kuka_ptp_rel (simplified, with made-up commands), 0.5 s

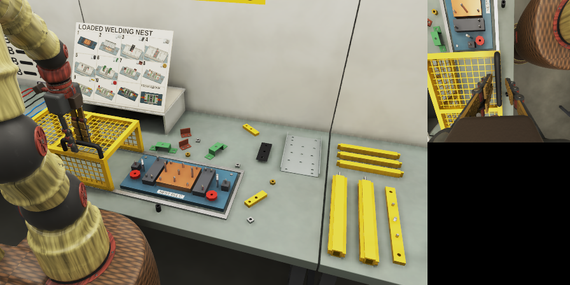R joints -27 -23 27 124 0 51 120, 316 149 1009, 0 0 -100, -100 6 0, 32. Torso joints 156. Camera -364 -461 1603, 77 22 -60, 25 -97 -2

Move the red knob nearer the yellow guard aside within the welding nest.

PTP_REL {A1 0.49, A2 -0.83, A3 -1.49, A4 -0.56, A5 0.02, A6 2.87, A7 -0.50}
GRIP(40.0)
